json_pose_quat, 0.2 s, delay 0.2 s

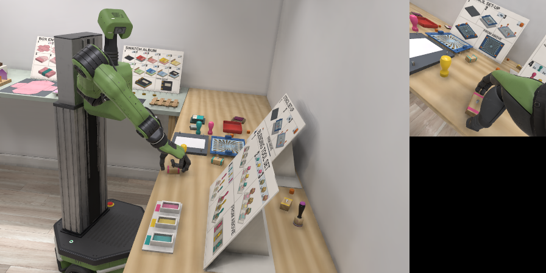R 469 -239 22, -7 16 -98, 91 41 0, 64, tips 15 7 124, 24 87 125, 6 86 125, -10 40 66. Base. Camera 893 -1379 675, -24 89 -39, 95 30 10
{"arm": {"position": [0.469, -0.239, 0.022], "rotation": [0.074, -0.539, -0.837, -0.048], "gripper": 0.064, "thumb": [0.015, 0.007, 0.124], "index": [0.024, 0.087, 0.125], "middle": [0.006, 0.086, 0.125], "ring": [-0.010, 0.040, 0.066]}, "base": [0.000, 0.000, 0.000]}

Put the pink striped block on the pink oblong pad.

{"arm": {"gripper": 0.054, "thumb": [0.015, 0.012, 0.124], "index": [0.024, 0.082, 0.125], "middle": [0.006, 0.081, 0.125], "ring": [-0.011, 0.040, 0.066]}}
